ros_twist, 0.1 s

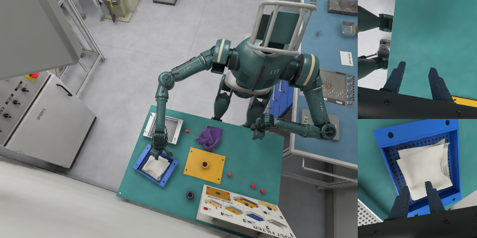R 603 -431 85, 27 -8 -96, 93 -24 28, 30. L 330 89 108, 0 1 -100, 100 0 0, 44. Base. Camera 817 -179 1251, -37 -16 -91, -28 96 -5

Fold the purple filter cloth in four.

right_twist: {linear: {x: -0.011, y: 0.044, z: 0.102}, angular: {x: 0.20, y: 0.84, z: 0.32}}
right_gripper: {position: 0.030}
left_twist: {linear: {x: 0.000, y: 0.000, z: 0.000}, angular: {x: 0.00, y: 0.00, z: 0.00}}
left_gripper: {position: 0.044}
cmd_vel: {linear: {x: 0.000, y: 0.000}, angular: {z: 0.00}}
